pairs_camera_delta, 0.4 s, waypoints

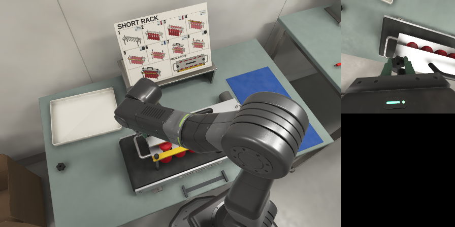R -75 62 859, -2 50 87, 76 -55 33, 31. Base. Camera 1082, 1 -50 -87

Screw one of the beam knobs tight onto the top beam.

position x=+1 y=+2 z=+2 grip=-31 | base forward=+0 left=+0 turn_left=+0.0
